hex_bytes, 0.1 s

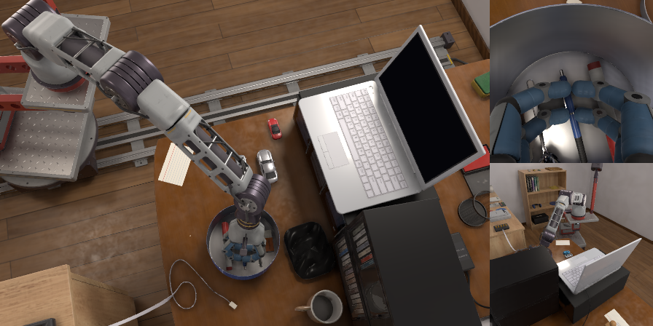R -1 1237 195, -10 90 -43, -99 -5 13, 0, tips 18 -7 131, 18 9 130, -18 11 131, -18 -10 131. Base. Camera 1254, 0 93 36, 100 0 0

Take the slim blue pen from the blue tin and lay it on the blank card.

800800800800800800FFF8007F17F9800800800800800800800800800800800800
